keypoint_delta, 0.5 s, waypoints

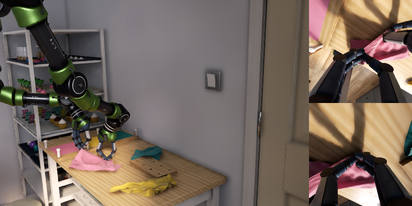R -242 582 1428, 1 100 0, 100 -1 -3, 0, tips 0 -18 143, 12 -4 145, -12 -5 143. L -366 511 1411, -2 100 1, 92 2 -39, 0, tips 0 7 145, 12 1 146, -12 -4 147. Base. Camera 1383, -1 21 98, 100 3 0

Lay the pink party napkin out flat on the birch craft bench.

R506475480494500503502500497t500506499i500497498m500497499 L500514502504500499496500501t500491496i500506497m500508496 B500500500
